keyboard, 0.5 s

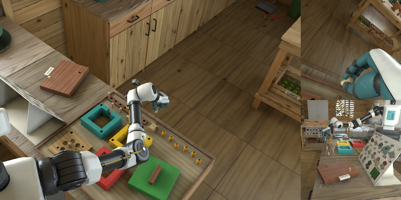R 148 1170 1064, 0 100 0, 73 0 69, 3, tips 16 38 125, 24 54 125, 6 57 126, -10 42 57, -22 42 52. Base. Camera 1288, 7 72 69, 100 -10 0

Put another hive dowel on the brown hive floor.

> a1 w1 x3 thumb -1 0 -1 B 65 26 5.7
